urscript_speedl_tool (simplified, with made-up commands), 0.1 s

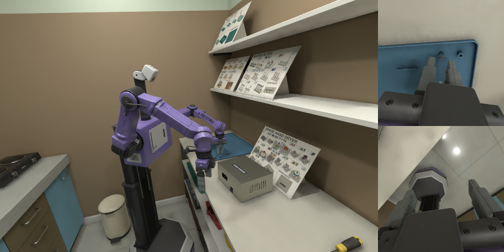R 35 468 656, 0 100 0, -36 0 -93, 94. L 198 620 1237, 0 100 0, -100 0 2, 21. Base. Camera 682, -2 30 95, 100 8 0

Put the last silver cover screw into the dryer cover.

right: speedl(in_tool([0.000, 0.000, 0.000, 0.00, 0.00, 0.00]), a=5)
right: rq_move(0)
left: speedl(in_tool([-0.005, 0.005, 0.048, 0.00, 0.00, 0.00]), a=5)
left: rq_move(198)
set_base([0.000, 0.000, 0.00])
